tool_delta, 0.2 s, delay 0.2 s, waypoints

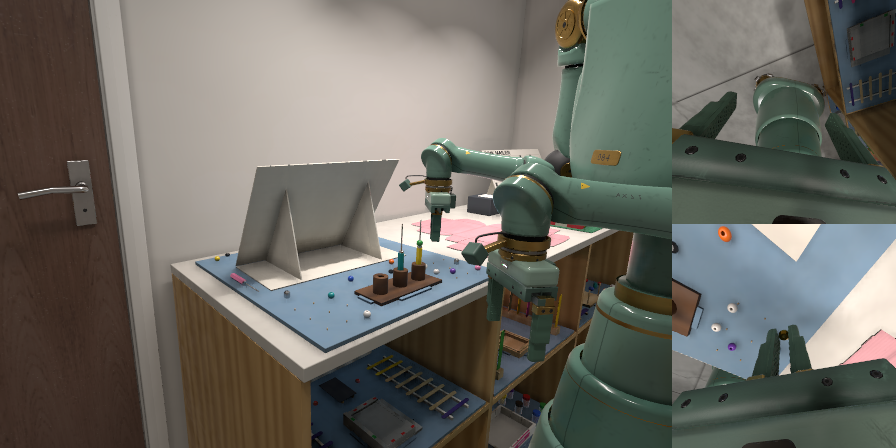R 263 265 1003, 0 100 0, 9 0 100, 13. L 272 294 546, 0 100 0, -10 0 100, 110. Base. Camera 1142, 0 23 97, 100 0 0

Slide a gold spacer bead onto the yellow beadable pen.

R514463465501500501497 L500500500 B500500500
